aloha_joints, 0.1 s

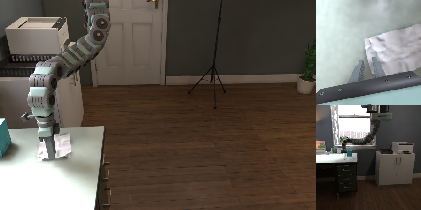R joints -20 13 27 13 42 -33 -108, 672 -144 783, 5 2 -100, -99 -14 -5, 26. Torso joints 302. Base. Camera 1656 231 1565, -87 6 -49, 5 100 2
[-0.345, 0.222, 0.468, 0.233, 0.735, -0.581, -1.881, 0.24, 0.302, 0.000, 0.000, 0.000]

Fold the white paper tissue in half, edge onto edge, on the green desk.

[-0.355, 0.222, 0.459, 0.222, 0.706, -0.568, -1.894, 0.24, 0.302, 0.000, 0.000, 0.000]
